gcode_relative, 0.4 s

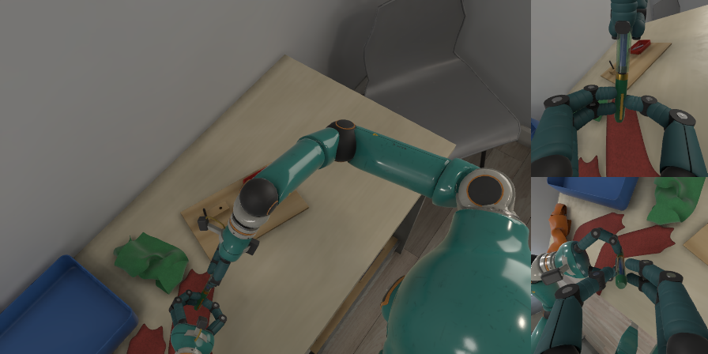R 515 117 966, 23 49 -84, 30 -86 -42, 16, tips 0 -17 145, 12 16 147, -12 16 146. L 539 153 891, 41 -85 -34, -88 -27 -40, 7, tips 0 14 129, 12 -11 130, -12 -11 130. Base. Camera 182 417 2010, 29 -46 -84, -88 -48 -4

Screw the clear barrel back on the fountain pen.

T1 G91 G1 X-1.7 Y-1.6 Z-1.4 A-18.2 B-17.0 C43.4 S15.7
T2 G91 G1 X0.0 Y0.0 Z0.0 A0.0 B0.0 C0.0 S0.0
